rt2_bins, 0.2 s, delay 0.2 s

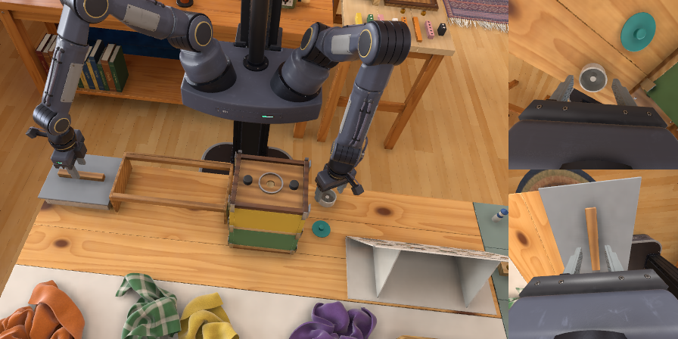R 409 -492 99, 0 0 -100, -100 0 0, 42. L 365 280 44, 0 0 -100, 50 -87 0, 73. Camera 1058 42 1122, -57 -1 -82, -9 99 6

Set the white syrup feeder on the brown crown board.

0 128 128 128 128 128 128 158 128 128 127 128 128 128 150
